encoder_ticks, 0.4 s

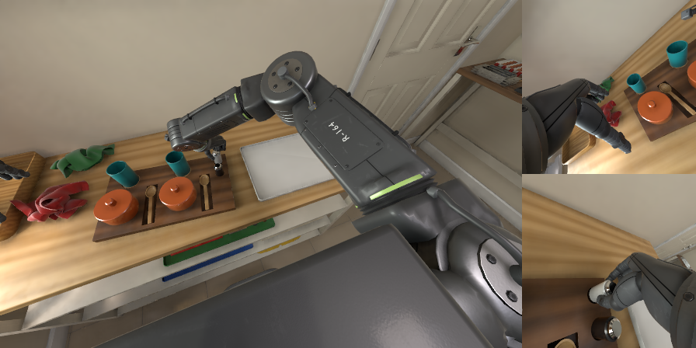R joints 99 -1 -124 74 75 -79 125, 579 -13 920, 0 0 -100, 70 -71 0, 14, tips 12 20 104, 12 56 105, 5 38 53, -8 36 47, -18 35 43. L joints 1 82 21 126 76 -81 33, 432 371 1110, 0 0 -100, -100 0 0, 81, tips 13 10 103, 18 -89 104, 3 -90 105, -11 -90 102, -24 -88 86. Torso joints 745. Base. Head -20 55. Camera 121 -22 1404, 54 -20 -82, -34 -94 0
3170,2036,632,2894,2906,1153,3475,14,12,20,104,12,56,105,5,38,53,-8,36,47,-18,35,43,2063,2984,2283,3481,2910,1121,2427,81,13,10,103,18,-89,104,3,-90,105,-11,-90,102,-24,-88,86,745,0,0,2048,1820,2675

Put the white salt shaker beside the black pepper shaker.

3158,2032,628,2885,2899,1158,3477,0,13,34,101,14,43,101,5,38,53,-8,36,46,-18,35,43,2063,2984,2282,3481,2910,1121,2428,81,13,10,103,18,-89,104,3,-90,105,-11,-90,102,-24,-88,86,745,0,0,2048,1822,2675
